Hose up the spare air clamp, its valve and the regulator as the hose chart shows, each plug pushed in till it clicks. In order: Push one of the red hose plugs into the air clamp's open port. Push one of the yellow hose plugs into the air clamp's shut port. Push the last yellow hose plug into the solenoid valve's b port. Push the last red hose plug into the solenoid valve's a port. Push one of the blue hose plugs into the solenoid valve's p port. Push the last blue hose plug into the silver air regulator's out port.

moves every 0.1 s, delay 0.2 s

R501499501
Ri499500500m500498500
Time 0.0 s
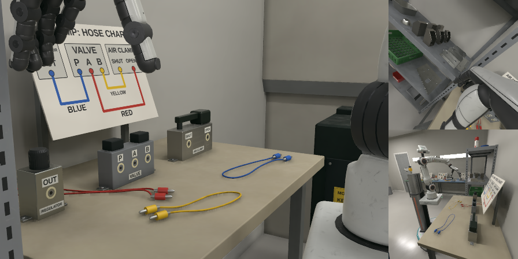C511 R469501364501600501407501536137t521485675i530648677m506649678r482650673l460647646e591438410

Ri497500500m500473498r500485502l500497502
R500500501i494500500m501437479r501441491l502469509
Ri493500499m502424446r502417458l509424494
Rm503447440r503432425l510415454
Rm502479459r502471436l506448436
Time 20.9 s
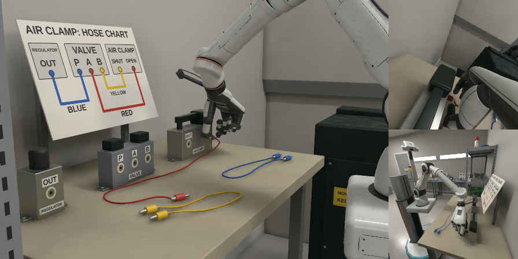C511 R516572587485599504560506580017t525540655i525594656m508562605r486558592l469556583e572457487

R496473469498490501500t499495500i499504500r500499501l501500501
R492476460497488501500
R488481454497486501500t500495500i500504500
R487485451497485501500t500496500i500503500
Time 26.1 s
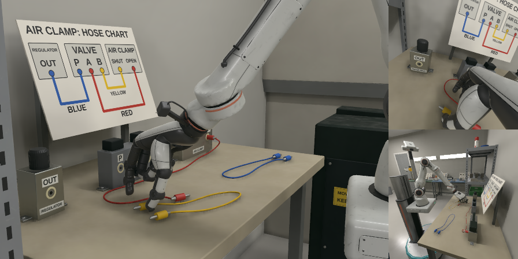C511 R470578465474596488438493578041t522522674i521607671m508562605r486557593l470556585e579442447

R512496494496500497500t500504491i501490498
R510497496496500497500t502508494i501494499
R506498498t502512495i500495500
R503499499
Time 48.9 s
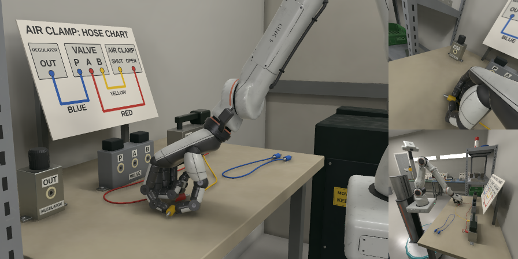C511 R488585454493596472403501525002t524549655i526582657m509561605r486557594l470556585e584441453

Rt502514494i503487493m500500495r500500496l501501496
R500499500t502510496i502490495m500500495r500500496l501501496
Rt501506498i501493497m500500495r500501496
Rm500500496r500501496l500501497
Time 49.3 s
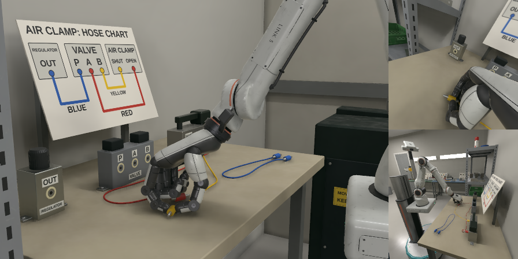C511 R489585454494596472403501525000t524550653i526580656m509561600r486557589l470556580e584441453

Rm500500496r500501496l500501497
R501497501m500500496r500501496l500501497
R502493501
R502490500t501507497m500501497r499501497l500501498
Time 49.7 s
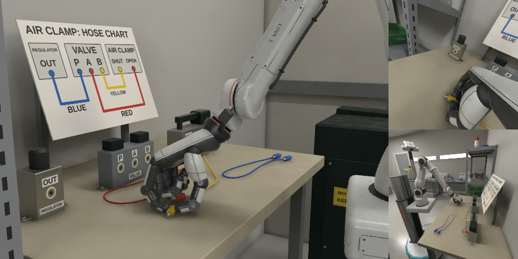C511 R488585454494596472403501525000t524550654i526581656m509561594r486558584l470558576e584441453

R502489500500501500500
R501488500500501499500m500502499r499502498
R501486500500502498500
R501486500499502498500t501508497m500502499r500502499l500501499
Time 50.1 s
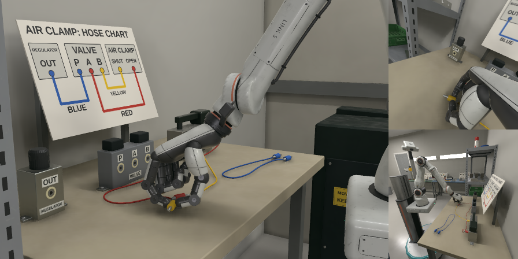C511 R489581454493596472403501526000t524550654i526581656m509562590r486559580l469559573e587440452

R502487501499502498500
R501489502499503498500t502510496i502490495
R501490503500503498500t501508497i501492496
R501491503500503497500t502510496i502490495
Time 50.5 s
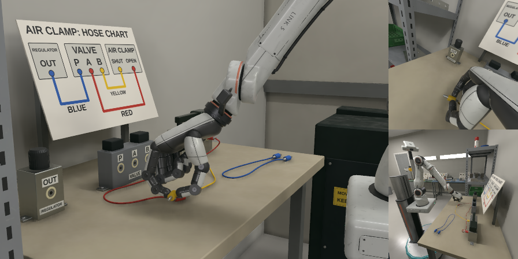C511 R489576454495596471404504529002t524550654i526581656m509564589r486561579l469560572e593438450

R501491502499504497500t502512495i502489494
R501491502499504497500t502510496i502491495
R501491504499504497500t502511495i502489494
R501492505499505497500t502513494i503487493
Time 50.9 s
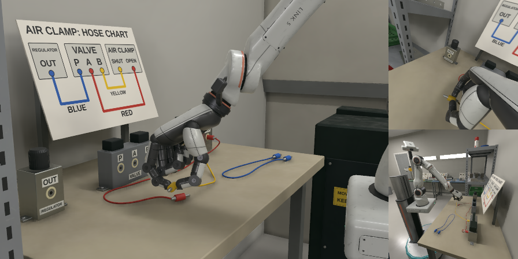C511 R489572455497596471406507534001t524550654i526580656m509564589r486561579l469560572e596438449

R502493506499506497500t502515493i503486492
R502492506498506497500t502516492i503484491
R501492508498507496500
R501493510498509496500t503517492i503483491
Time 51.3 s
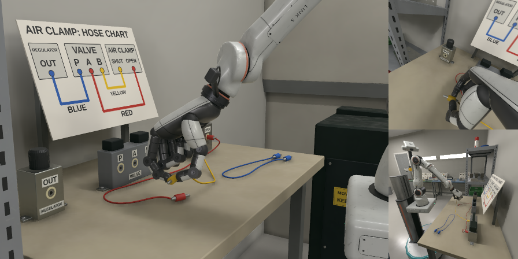C511 R490568457499595469409512540001t524550654i527580656m509564589r486561579l469560572e599437448

R501494511498511495500
R502494513497512495500
R501494517497515494500
R502495519496517494500
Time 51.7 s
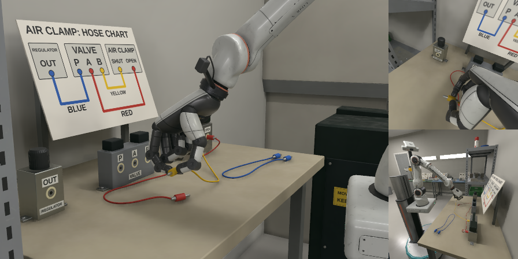C511 R490565460500594466416519552000t524551654i528580656m509564589r486561579l469560572e600437448

R502497520496518495500
R502499520497518496500
R502500520497518497500
R502500520497518497500
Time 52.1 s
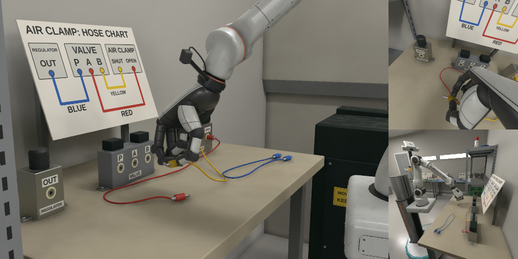C511 R490563468498592460433528569000t524550654i529580656m509564589r486561579l469560572e599437449

R502502520498518498500
R502502519499518498500
R503502519500519499500
R503502519501519500500
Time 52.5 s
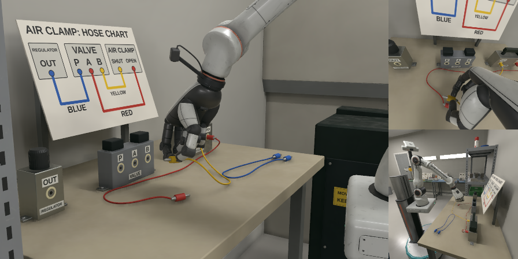C511 R490563477490590457455534583000t524550654i529579656m509564589r486561579l469560572e597438450

R504503518502519500500t504518492
R503503518503519500500
R502502518504518500500
R501502517504518500500
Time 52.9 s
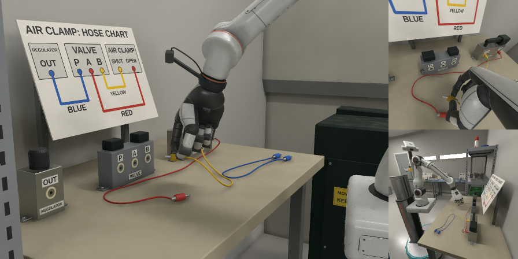C511 R490564485478590462481534592000t524551654i529580656m509564589r486561579l469560572e596438451

R500503516505518499500
R500505516506518499500
R499505518507518499500
R497507518507518498500
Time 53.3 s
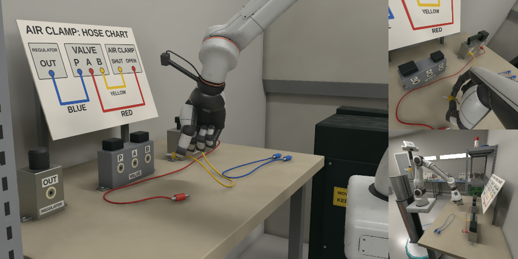C511 R490565494470592474507529595000t524551654i529580657m509564589r486561579l469560572e593438451

R494508517508517497500
R491509517508516497500t505517492
R489509516507515497500
R487510515506513497500
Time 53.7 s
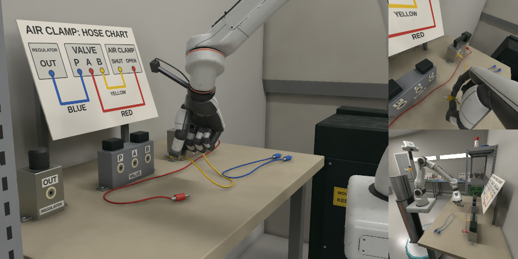C511 R488568503467594492533519593000t524551654i529580657m509564589r486561579l469560572e583441453

R486510514505511497500
R487508511504507498500
R490506507503504499500
R494503504
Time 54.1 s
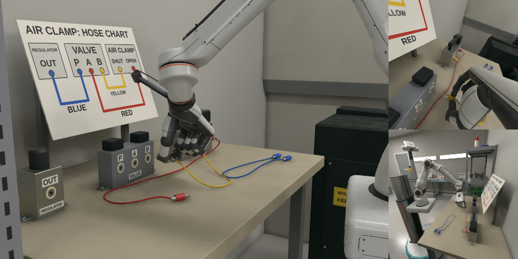C511 R482572511472596507551509585000t525551654i529580657m509564589r486561579l469560572e569447456

Rt504516492i500486492
Rt504512495i499490495
Rt503508497i499493497m500500499r499501499
hold
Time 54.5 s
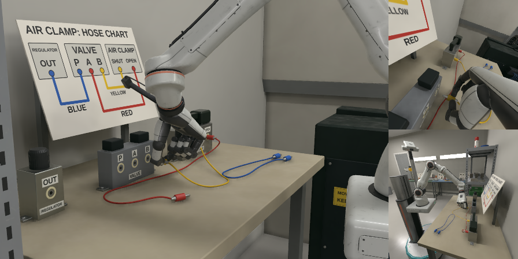C511 R479574514473596510555506584000t525551654i529580657m509564589r486561579l469560572e564450456

hold
Ri501493496m500500501
R501499501500501499500
R499498502499504498500
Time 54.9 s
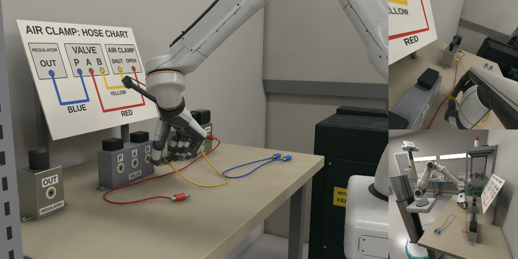C511 R479574514473596510554506584001t527550655i526580657m509564588r485561579l468560572e564450456

R496498502498504498500
R494498504499503498500t501509496i502492496
R494499505t501511495i502490495r500500501
R494499505t500508496i501493496r500501500
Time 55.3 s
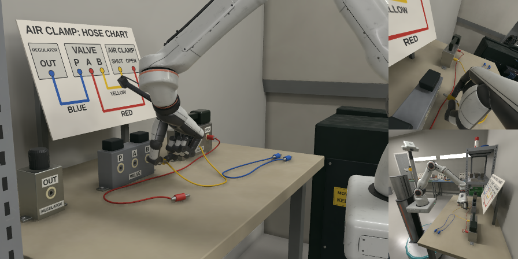C511 R478574515476597510558506581001t527550655i526581657m509564589r485561579l468560572e562452457

R494499504
R494499504
R496499503r500499500
hold
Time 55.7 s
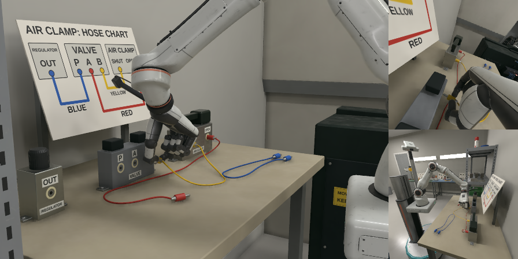C511 R475574517477597510559506581001t526550654i526581657m509564589r485562579l468560572e559454458

Rt502509496i502491496
R499499501t502510496i502489495
Rt502512495i502488494
Rt502514494i502486493
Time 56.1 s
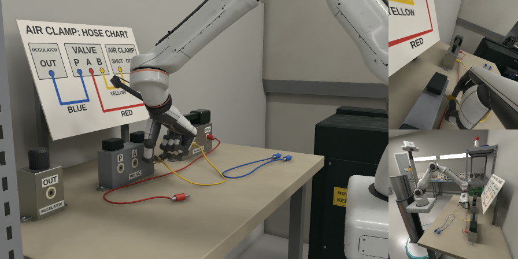C511 R474574517477597510559506580001t526551654i526581657m509564589r486561579l468560572e558455459

Rt502516493i503485492
R497499502500501500500t503517492i504483491
R493499504
R490498504500502500500
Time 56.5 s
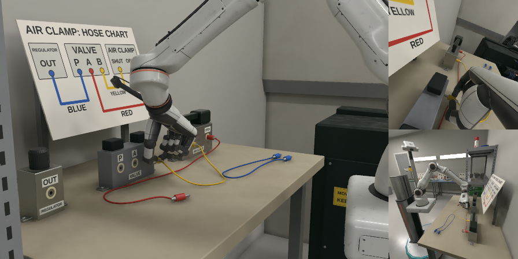C511 R474574517477597510559506580000t525551654i526581657m509564589r486561579l468560572e558455459

R490498503500502501500i498482489
hold
R494497502500500500500
R493497502500500500500t508517491i491483488
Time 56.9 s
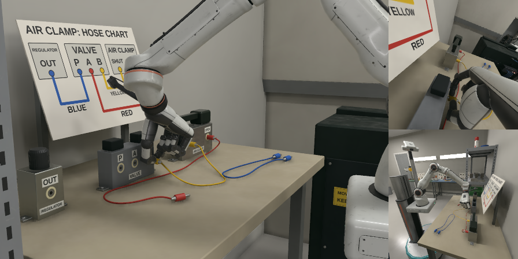C511 R472575518477597511562506578000t523552654i536579657m509564589r486561579l468560572e556457459

hold
R495499502
R498500502t508517491i502485492r500501500
R497500503
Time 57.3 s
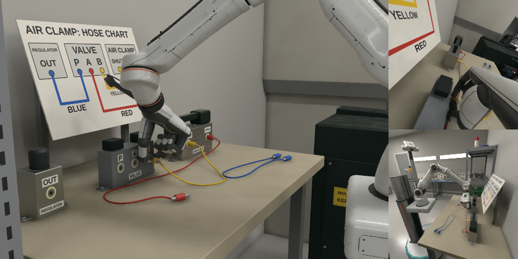C511 R470574519477597511563506577000t523551654i527580656m509564589r486561579l468560572e555457460

R495500504
hold
hold
hold
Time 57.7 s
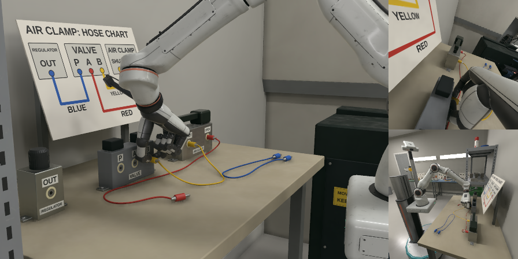C511 R470574519477597511563506578000t525551654i526580656m509564589r486561579l468560572e554458460

R502499500t503509496i501492496
R503499499t499500500i500499500
R503499499499500499500t500499500i500501500
R504499499t500500499i500500499
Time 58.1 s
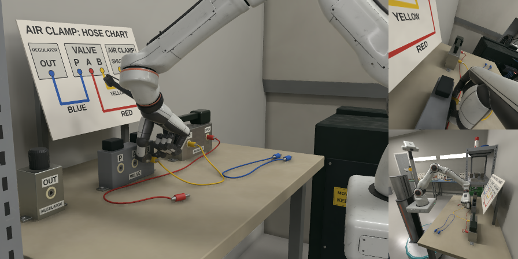C511 R470574519477597511562506578000t525551654i526580656m509564589r486561579l468560572e555458460

R506500498499498498500t500500499i500500499
R508501497498497498500
R510501495497495497500t500494501i499507500m500499502r500499501l500499501
R512501494497494496500t500496500i499506500m500499505r500497503l501498503
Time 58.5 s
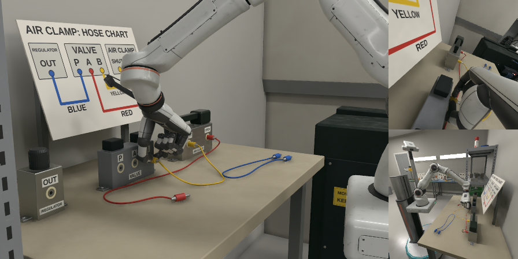C511 R471574518479597509561506579003t525549654i526581656m509564589r486562579l468560572e555457460

R510500496498495496500t500494501i499507501m500499508r500498506
R507500498t500499500i500503500m500500508r500499504l501498507
R503500499499499499500t500501500i500501500m500500508r500498509
Rt500502500m500499507l500499503
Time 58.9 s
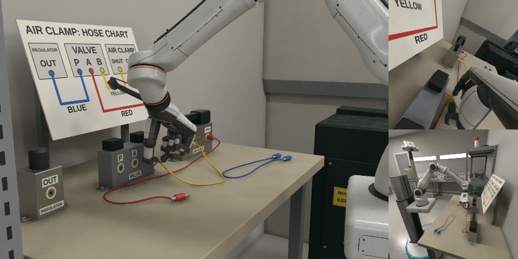C511 R475575516483599505555506583011t525543654i525588657m509563596r486559584l469558575e558455459

Rm500499505r500499507l500500502
Rr500500503l501500502
Rt500502500i500497500m500500502r500500502l501499505
R500500501t499504500i500495500
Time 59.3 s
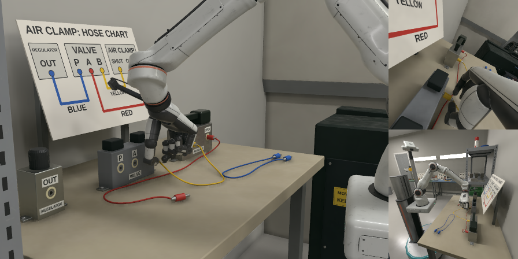C511 R476575516484599504555506583009t525545654i525589656m509562604r486557593l469557580e558455459

R499501501500500501500t500504500
Rt500503500i501495500
R501500500t500503500i501495500
Rt500503500i501495500
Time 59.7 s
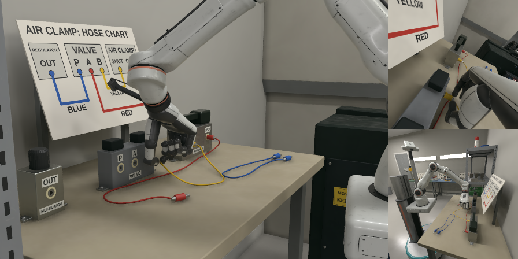C511 R475575516483599504555506583003t524549655i525585657m509562605r486557594l470555585e558455460

Rt500503500i500495500
R500499501t500499500i500495500
R497498503t500503498i500497498m499500500r500500499l501500499
R494498504t501508496i501492495m500500496r500500496l501501496
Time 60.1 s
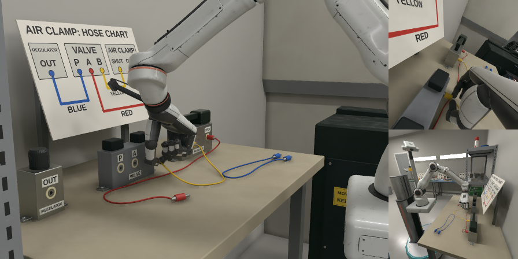C511 R475575516483598504555506583000t524551655i526579657m509562605r486557594l470555585e558455460

R493498504t502513495i502489494m500499495
R494498504t503514494i503487493m500500495r500500496l501501496
Rt503514494i503485492m500500495r500500496l501501497
R494498503t504515493i503484491m500500496r500500496l501501497
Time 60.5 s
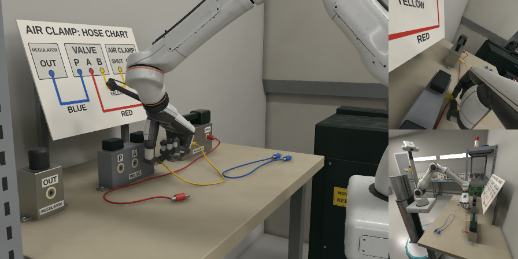C511 R474575517483599504556506583000t523553653i526579657m509561601r486557590l470556581e557456460

R493497504i503483490m500500496r500501496l500501497
Rt504515493m500500496r500501496l500500497
R494498503t504515493m500500496r500501496l500501497
Rm500500496r499501496l500501497
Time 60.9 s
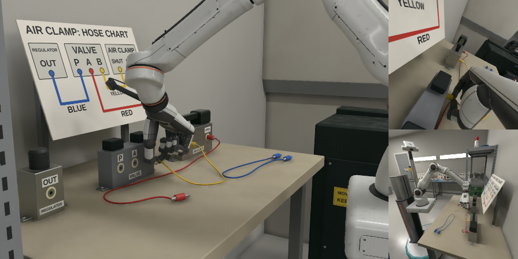C511 R474575517483598504556506583000t523554653i526578656m509562596r486557586l470558577e556456460

hold
Rm500501497r499502498l500501498
hold
Rt504514493i503484491m500502498r500502499
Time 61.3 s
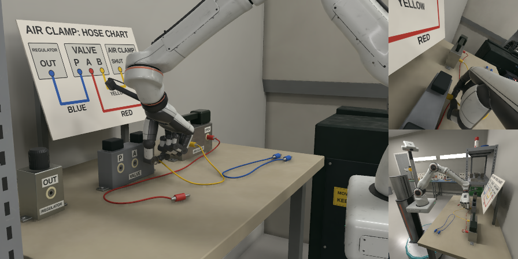C511 R473575517483598504556506583000t523555653i527578656m509562591r486558581l469559573e556457460

R497498501t503512495i502486493r500502499
R499498500t502511495i500487493
R500498499t501510496
R503498498t502509496i502489494
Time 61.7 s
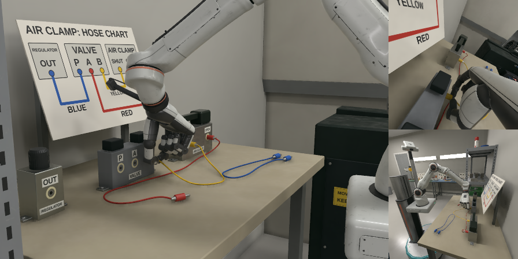C511 R474575517483598504556506582000t524554653i530579657m509564589r486560580l469560572e556456460

hold
Rt502508496i502490495
hold
R502499499t501508497
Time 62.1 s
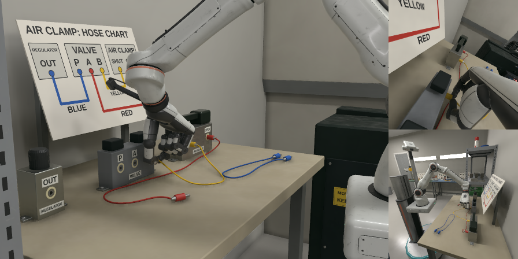C511 R474575517483598504555506583000t525554654i527578657m509564589r486561580l469560572e557456460

Ri501491495
R503499499t500503498i500497497m500499504r500499502l501499502
R504498498t500493501i499508499m500497510r500499505l501498505
Rt499487501i498515500m500496511r500495510l502496508
Rt498486501i498515501m499500511r500497511l501497509
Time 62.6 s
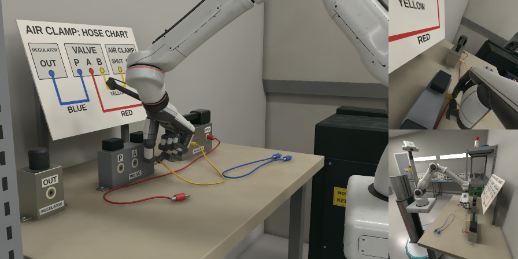C511 R474575517483598504555506583000t525554654i526578657m509564590r486561580l469559573e557456460

Rt499491501i499508501r500499507
Rt500497500m500502505r500500503
Rr500500502l500500502
Rm500500501
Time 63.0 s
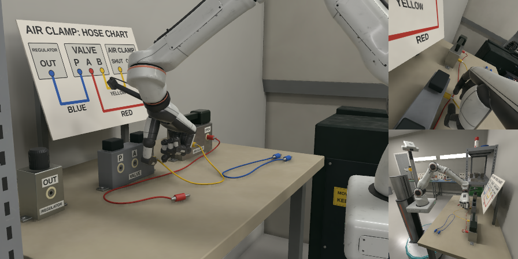C511 R475575516483598504555506583017t524540655i524593657m509561603r486557592l470555583e558455460

R502498500
R503497499
R505491498
R507485497
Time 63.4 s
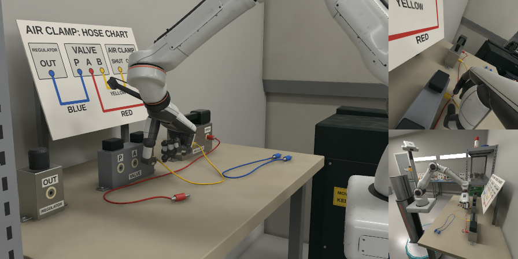C511 R475574516483598504555506583017t524539655i524593657m509562605r486557594l470555585e558455460

R513479496500501500500
R521477495501501499500i500499500
R530476495501501499500t500501500
R538478496501502499500t500501500
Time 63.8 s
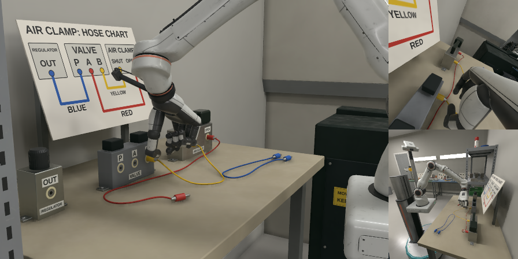C511 R479568515483598504556506583017t524539655i525593657m509562605r486557594l470555585e562452458

R543481497501503499500t500503499i500497499m500500499r500500499l500500499
R545484497501503498500t500502500i500499500m500500501r500501500l501500500
R543488497501503498500t500501499i500498499m500500499r500500499l500500499
R539492497501502498500t500500501i499500500m500500501r500500501l501500500
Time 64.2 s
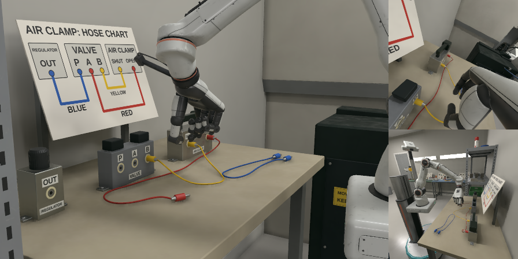C511 R495559513484598506558504581014t524541654i525592656m509562605r486557594l470555584e576444455

R532495498501502498500i499500500
R526496499501502498500t500499500i500500501
R517498499t500501500i500499500
R511499499i500499500
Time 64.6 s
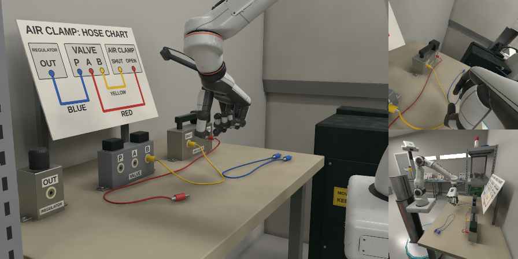C511 R511556512485599508560502580014t524542655i524592657m509561605r486557594l470555584e590439451

R506500500t500501500
hold
hold
hold
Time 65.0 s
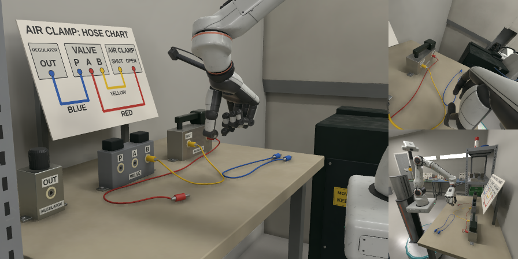C511 R515555512486599509561501579013t524542655i524592657m509561605r486557594l470555584e593438450

B501503500
B503513500
B505526500
B508539500
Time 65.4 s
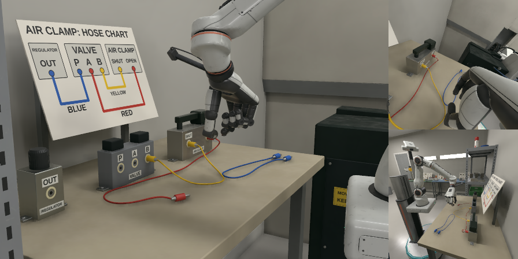C511 R515555511487599509561501579013t524542655i524592657m509561605r486557594l470555584e593438450

B510550500
B511557500
B512559500
B512559500
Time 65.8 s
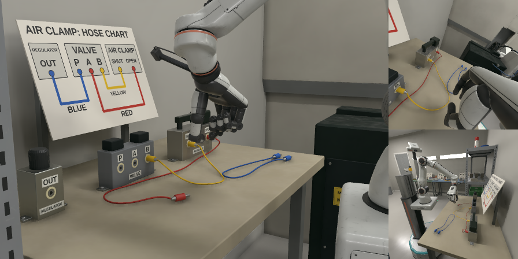C511 R506555498486599508561502579013t524542655i524592657m509561605r486557594l470555584e584438437

B512556500
B510549500
B508539500
B505527500
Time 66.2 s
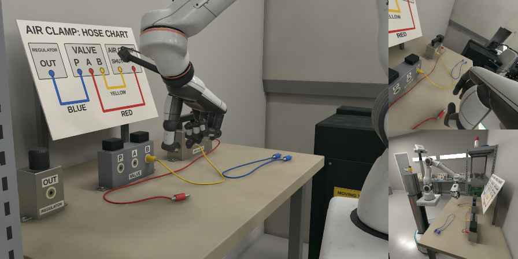C511 R491555474487599509561501579013t524542655i524592657m509561605r486557594l470555584e570438415

B503514500
hold
hold
R501500500500500500500
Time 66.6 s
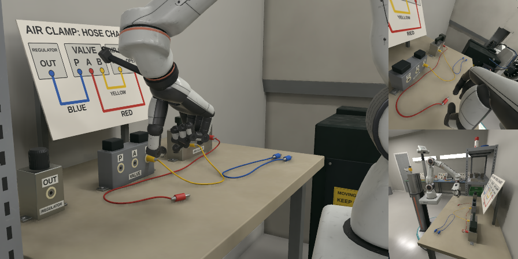C511 R485555465487599509561501579013t524542655i524592657m509561605r486557594l470555584e563438404

hold
hold
hold
R501497500500503500500
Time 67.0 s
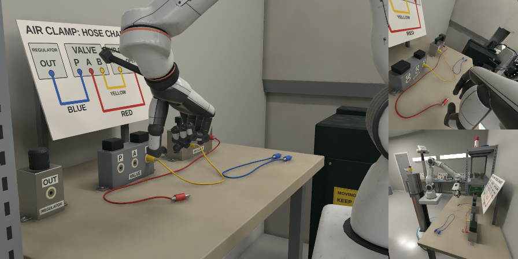C511 R485556466487599509561501579013t524542655i524592657m509561605r486557594l470555584e563438404

R500495500500506500500
R500495500500510500500
R500498501500513500500
R500500501500515500500
R500502502500517500500
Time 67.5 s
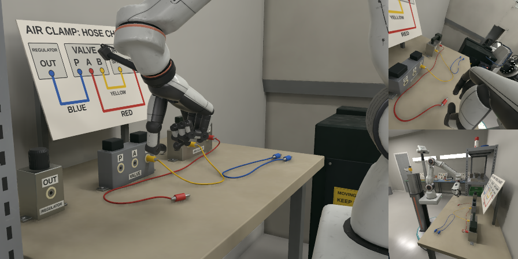C511 R485554466487599510566501575013t524542655i524592657m509561605r486557594l470555584e561439405

R500504502500518500500
R500505502499519500500
R500505501499519500500
R501505501500518500500
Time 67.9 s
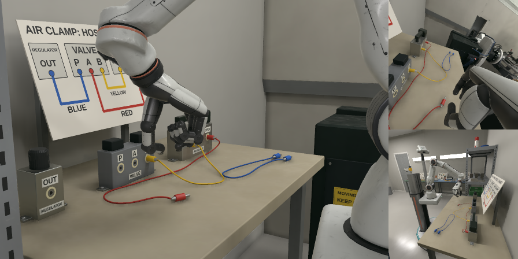C511 R485555467490599514584501555013t524542655i524592657m509561605r486557594l470555584e553441408

R501506501500518500500
R500506502500518500500
R500507502500518500500
R500507502500518500500
